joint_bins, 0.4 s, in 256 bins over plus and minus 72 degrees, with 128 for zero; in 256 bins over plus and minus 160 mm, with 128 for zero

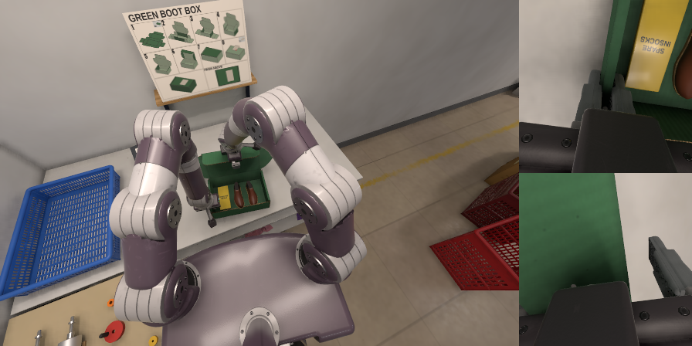R joints -26 29 22 93 -35 18 -32, 519 -8 201, 40 0 -92, 92 1 40, 94. L joints -14 48 13 129 9 -24 6, 370 128 60, 25 0 -97, 1 -100 0, 13. Torso joints 773. Base. Head -11 57. Camera 11 -13 835, 53 -11 -84, -20 -98 0

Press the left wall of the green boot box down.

126 113 171 102 77 124 179 255 128 128 128 128 128 128 128 0 128 128 128 128 128 128
